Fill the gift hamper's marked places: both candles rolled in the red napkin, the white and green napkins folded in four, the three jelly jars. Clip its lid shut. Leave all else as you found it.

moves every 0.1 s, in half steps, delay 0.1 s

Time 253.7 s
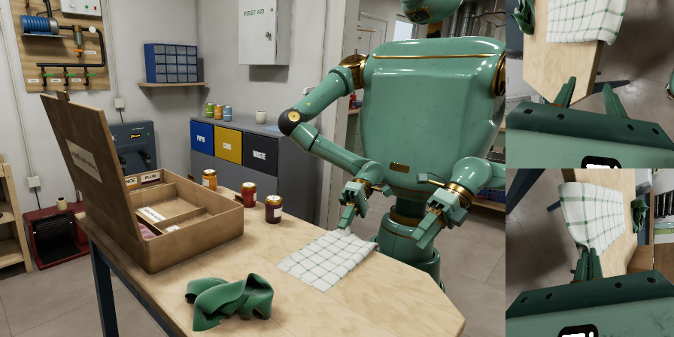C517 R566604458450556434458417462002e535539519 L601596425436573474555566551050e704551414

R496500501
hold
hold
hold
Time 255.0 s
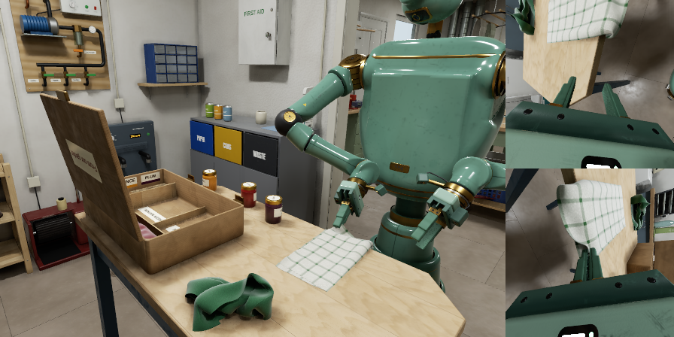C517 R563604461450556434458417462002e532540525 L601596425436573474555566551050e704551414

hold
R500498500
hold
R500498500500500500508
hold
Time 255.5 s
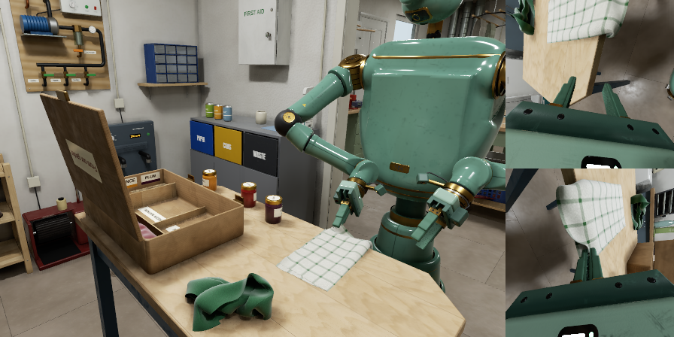C517 R563604461450556434458417462002e532540525 L601596425436573474555566551050e704551414

hold
hold
R500498502
R506494507
R511490514500500500506
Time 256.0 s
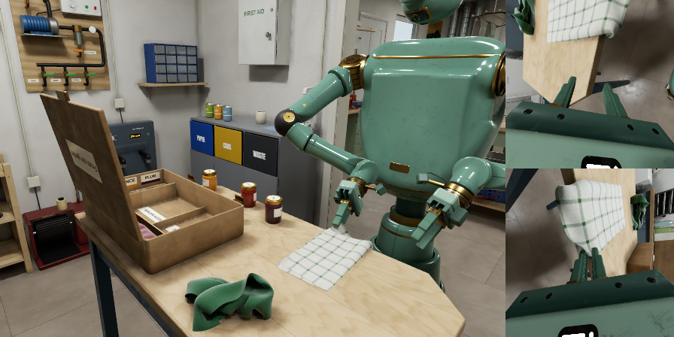C517 R563604461450556434458417462010e532540525 L601596425436573474555566551050e704551414

R515486519
R515484519498500500518
R516492515496496499500
R516506509495492497522
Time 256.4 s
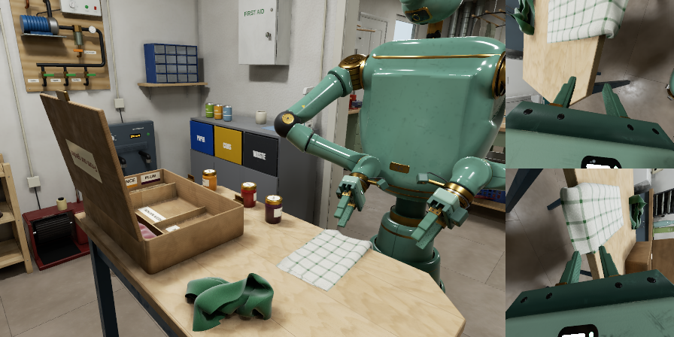C517 R566601465450556433458417462034e532542528 L601596425436573474555566551050e704551414

R508518500
R500526492498496500512
R490530484498494498500
R481530478497492497500e494492501
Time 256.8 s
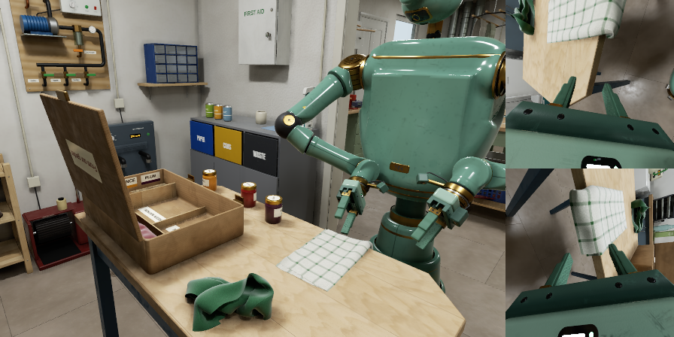C517 R567605464454554430459417462068e533543528 L601596425436573474555566551050e704551414

R473524473497494497500e492494510
R471516470e494496510
R468502468500498498500e492488500
R471494472e490482494
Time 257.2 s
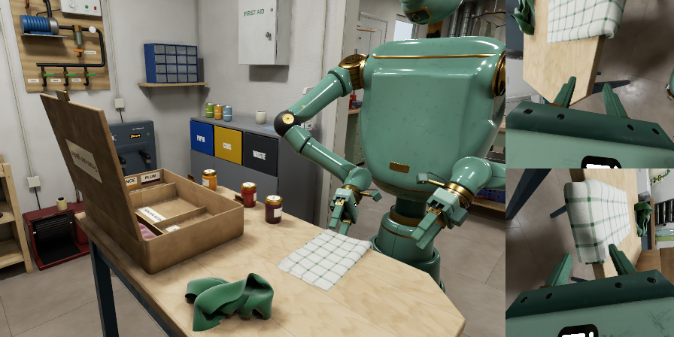C517 R561610458457554428459417462068e532542528 L601596425436573474555566551050e704551414

R482494484e492486494
hold
hold
R502498500
hold
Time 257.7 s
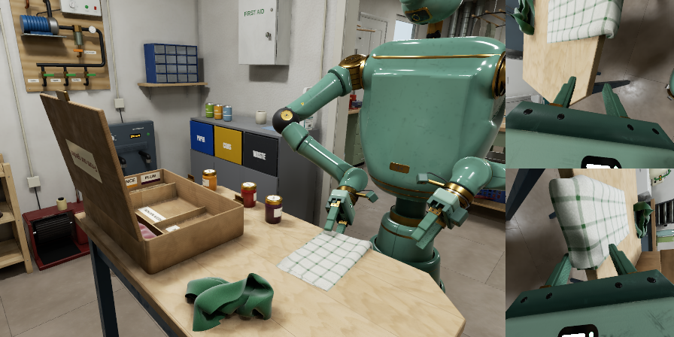C517 R558609455458554428459417462068e531539527 L601596425436573474555566551050e704551414

R500498500
hold
R502496502
R507492505
R510486510500500502496
R513484513
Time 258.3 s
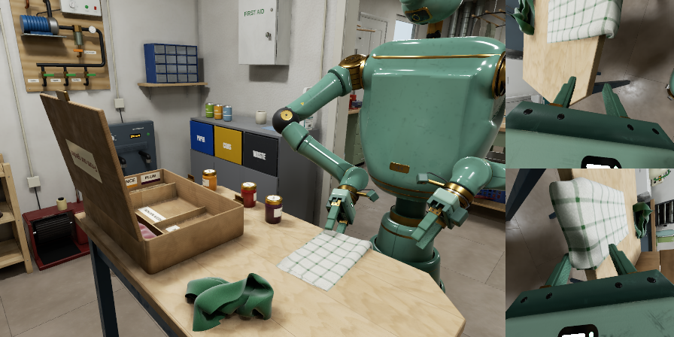C517 R559608455458554428459417462068e530539527 L601596425436573474555566551050e704551414

R513484511498500500490
R510484510
R506486507500500500488
R503488503
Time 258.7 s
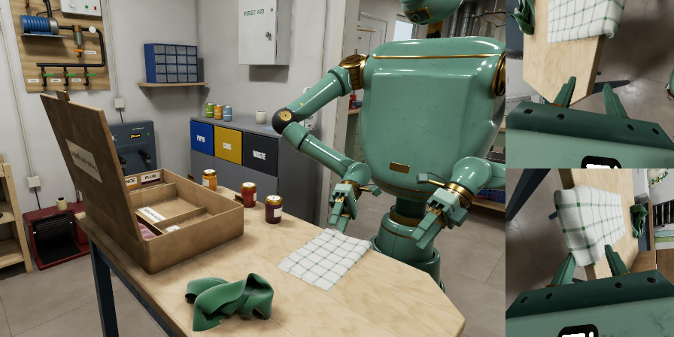C517 R561605458457554427459417462054e530540529 L601596425436573474555566551050e704551414

hold
hold
R500498500500500500486
hold
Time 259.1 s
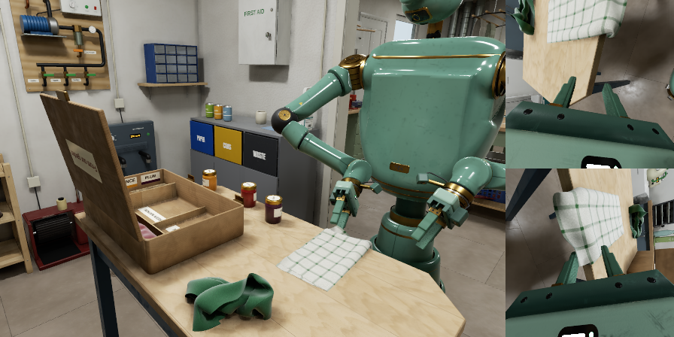C517 R561603458457554427459417462042e530539530 L601596425436573474555566551050e704551414

R500498500500500500488
R500500500
R500500500500500500492
hold
